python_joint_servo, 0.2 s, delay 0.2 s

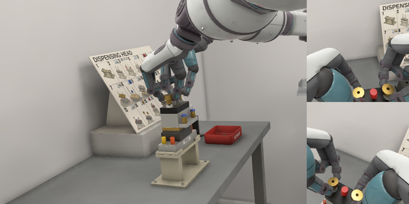R joints 134 15 -83 86 80 -60 62, 800 246 234, -15 37 -92, 93 37 -1, 8, tips 21 37 153, 24 77 154, 9 54 86. L joints -3 117 46 111 82 -51 80, 783 319 235, 15 -37 -92, -93 -37 0, 7, tips 22 -39 153, 23 -78 155, 9 -54 86. Torso joints 279. Camera 199 1113 404, 61 -77 -18, -79 -60 -11
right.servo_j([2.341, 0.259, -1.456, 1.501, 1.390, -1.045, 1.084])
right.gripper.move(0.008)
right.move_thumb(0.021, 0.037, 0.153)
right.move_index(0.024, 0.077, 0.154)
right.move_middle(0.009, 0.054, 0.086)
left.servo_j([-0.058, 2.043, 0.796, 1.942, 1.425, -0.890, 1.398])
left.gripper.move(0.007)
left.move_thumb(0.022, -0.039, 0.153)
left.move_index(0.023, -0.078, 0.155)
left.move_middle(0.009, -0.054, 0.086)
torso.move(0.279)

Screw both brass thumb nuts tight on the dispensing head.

right.servo_j([2.428, 0.207, -1.547, 1.603, 1.126, -1.271, 1.755])
right.gripper.move(0.000)
right.move_thumb(0.022, 0.045, 0.151)
right.move_index(0.025, 0.069, 0.152)
right.move_middle(0.009, 0.054, 0.081)
left.servo_j([-0.214, 2.007, 0.939, 1.751, 1.951, -0.811, 0.507])
left.gripper.move(0.000)
left.move_thumb(0.021, -0.046, 0.151)
left.move_index(0.025, -0.070, 0.153)
left.move_middle(0.009, -0.054, 0.080)
